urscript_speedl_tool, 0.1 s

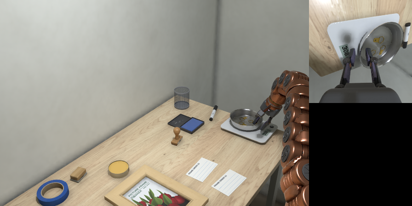R 441 818 1225, -26 93 26, -67 -37 65, 29. Camera 872, -2 49 87, 100 4 0

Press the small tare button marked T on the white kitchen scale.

speedl(in_tool([-0.002, 0.001, -0.063, 0.00, 0.00, 0.00]), a=5)
rq_move(178)
